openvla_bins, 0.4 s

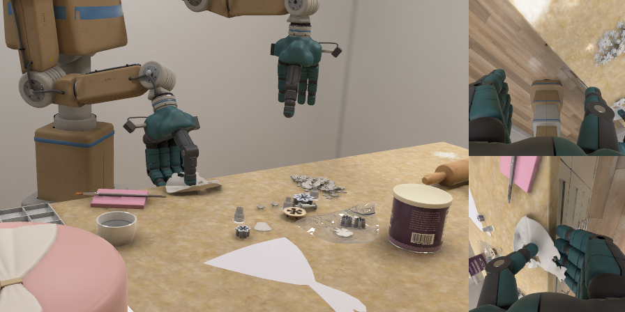R -121 56 1317, 26 94 -20, -47 31 83, 35, tips 0 -32 180, 43 28 183, 14 28 183, -14 28 183, -43 28 183. L 162 -150 1527, -6 95 30, -21 28 -94, 156, tips 0 97 180, 43 -93 183, 14 -93 183, -14 -93 183, -43 -93 183. Camera 456, 6 -95 -30

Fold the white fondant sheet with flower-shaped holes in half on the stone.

127 129 129 128 128 128 21 128 130 128 128 126 128 128 126 128 128 126 128 128 126 128 128 128 128 128 128 128 255 128 128 128 128 128 128 128 128 128 128 128 128 128 128 128
